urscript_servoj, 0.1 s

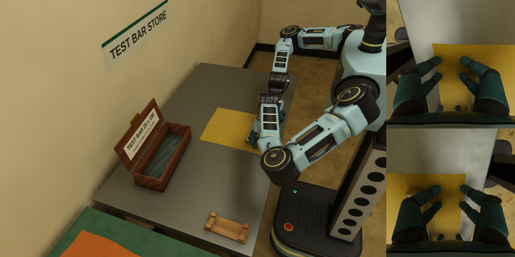R joints 78 25 -100 118 -107 82 95, 326 -27 15, 0 0 -100, -100 0 0, 34, tips 19 -25 131, 19 25 131, -19 25 131, -19 -26 131. L joints 52 49 -75 130 -118 94 76, 330 133 15, 0 0 -100, 100 -1 0, 34, tips 19 25 131, 19 -25 131, -19 -25 131, -19 25 131. Torso joints 656. Base. Camera 222 992 849, 33 -68 -66, -92 -39 -7
servoj([1.3572, 0.4442, -1.7399, 2.0642, -1.8713, 1.4361, 1.6607]) # right
rq_move(177) # right
set_thumb([0.019, -0.025, 0.131]) # right
set_index([0.019, 0.025, 0.131]) # right
set_middle([-0.019, 0.025, 0.131]) # right
set_ring([-0.019, -0.026, 0.131]) # right
servoj([0.9123, 0.8468, -1.3085, 2.2605, -2.0557, 1.6462, 1.3291]) # left
rq_move(177) # left
set_thumb([0.019, 0.025, 0.131]) # left
set_index([0.019, -0.025, 0.131]) # left
set_middle([-0.019, -0.025, 0.131]) # left
set_ring([-0.019, 0.025, 0.131]) # left
set_torso([0.656])
set_base([0.000, 0.000, 0.0000])

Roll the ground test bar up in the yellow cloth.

servoj([1.3540, 0.4436, -1.7430, 2.0590, -1.8726, 1.4328, 1.6572]) # right
rq_move(197) # right
set_thumb([0.019, -0.021, 0.131]) # right
set_index([0.019, 0.021, 0.131]) # right
set_middle([-0.019, 0.020, 0.131]) # right
set_ring([-0.019, -0.021, 0.131]) # right
servoj([0.9103, 0.8479, -1.3104, 2.2566, -2.0597, 1.6405, 1.3255]) # left
rq_move(195) # left
set_thumb([0.019, 0.021, 0.131]) # left
set_index([0.019, -0.021, 0.132]) # left
set_middle([-0.019, -0.021, 0.132]) # left
set_ring([-0.019, 0.021, 0.132]) # left
set_torso([0.655])
